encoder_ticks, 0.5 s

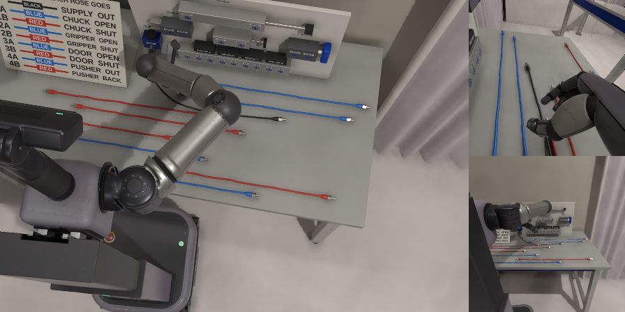R joints 92 44 67 105 67 112 26, 467 -249 910, 44 -35 -82, -66 -75 -4, 15, tips 13 20 104, 12 59 105, 5 36 62, -8 34 56. Torso joints 788. Base. Camera -178 -425 2281, 30 4 -95, 9 -100 -2
3100,2544,2810,3243,2807,3325,2339,15,13,20,104,12,59,105,5,36,62,-8,34,56,788,0,0,2048

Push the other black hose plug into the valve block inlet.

3065,2626,2790,3130,2865,3317,2388,15,12,20,105,12,59,105,5,37,62,-8,34,55,788,0,0,2048
